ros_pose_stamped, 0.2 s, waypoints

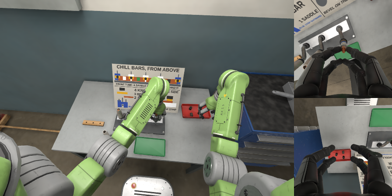R 464 -281 1041, 0 0 -100, -1 100 0, 39, tips 18 -27 146, 18 28 146, -18 28 147, -18 -27 146. L 461 -8 983, 0 1 -100, -45 -89 0, 10, tips 19 14 146, 18 -12 146, -18 -7 146, -18 5 146. Base. Head 5 55. Camera 105 5 1666, 57 5 -82, 9 -100 0
right_pose: {position: {x: 0.4637, y: -0.2812, z: 1.0407}, orientation: {x: 0.003, y: -1.000, z: -0.001, w: 0.001}}
right_gripper: {position: 0.0390}
right_thumb: {thumb_x: 0.0181, thumb_y: -0.0272, thumb_z: 0.1462}
right_index: {index_x: 0.0184, index_y: 0.0279, index_z: 0.1464}
right_middle: {middle_x: -0.0184, middle_y: 0.0279, middle_z: 0.1466}
right_ring: {ring_x: -0.0184, ring_y: -0.0275, ring_z: 0.1464}
left_pose: {position: {x: 0.4613, y: -0.0084, z: 0.9828}, orientation: {x: -0.973, y: 0.230, z: 0.002, w: 0.003}}
left_gripper: {position: 0.0099}
left_thumb: {thumb_x: 0.0186, thumb_y: 0.0143, thumb_z: 0.1457}
left_index: {index_x: 0.0184, index_y: -0.0116, index_z: 0.1464}
left_middle: {middle_x: -0.0184, middle_y: -0.0068, middle_z: 0.1460}
left_ring: {ring_x: -0.0184, ring_y: 0.0053, ring_z: 0.1463}
base: {forward: 0.0000, left: 0.0000, turn_left: 0.000}
head: {pan: 0.086, tilt: 0.959}

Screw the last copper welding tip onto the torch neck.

right_pose: {position: {x: 0.4638, y: -0.2816, z: 1.0405}, orientation: {x: 0.004, y: -1.000, z: 0.000, w: -0.002}}
right_gripper: {position: 0.0384}
right_thumb: {thumb_x: 0.0181, thumb_y: -0.0264, thumb_z: 0.1461}
right_index: {index_x: 0.0184, index_y: 0.0276, index_z: 0.1464}
right_middle: {middle_x: -0.0184, middle_y: 0.0281, middle_z: 0.1466}
right_ring: {ring_x: -0.0184, ring_y: -0.0277, ring_z: 0.1464}
left_pose: {position: {x: 0.4616, y: -0.0083, z: 0.9825}, orientation: {x: -0.973, y: 0.230, z: 0.002, w: 0.003}}
left_gripper: {position: 0.0166}
left_thumb: {thumb_x: 0.0186, thumb_y: 0.0186, thumb_z: 0.1458}
left_index: {index_x: 0.0184, index_y: -0.0149, index_z: 0.1466}
left_middle: {middle_x: -0.0184, middle_y: -0.0099, middle_z: 0.1462}
left_ring: {ring_x: -0.0184, ring_y: 0.0088, ring_z: 0.1465}
base: {forward: 0.0002, left: 0.0001, turn_left: 0.000}
head: {pan: 0.099, tilt: 0.958}
